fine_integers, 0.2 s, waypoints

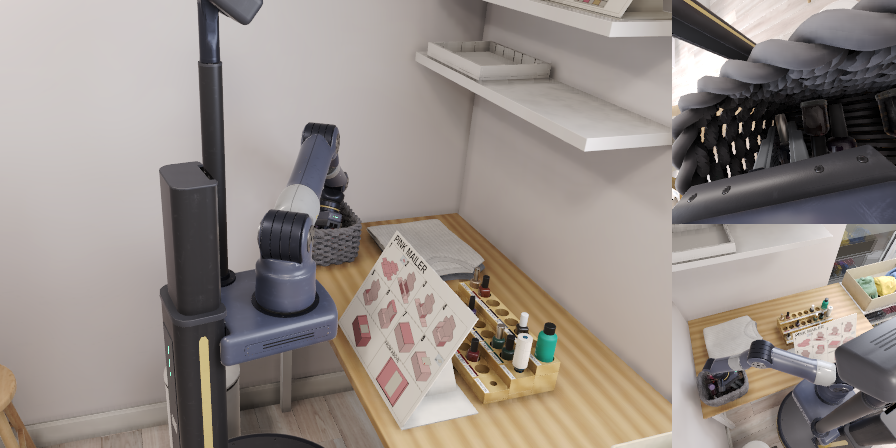R 344 399 39, -40 -36 -84, -4 92 -38, 15. Base. Camera -482 -1271 1034, 42 80 -44, 89 -45 4
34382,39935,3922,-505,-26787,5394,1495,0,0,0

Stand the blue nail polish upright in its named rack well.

34489,40517,5142,-510,-26796,5403,954,6,2,0
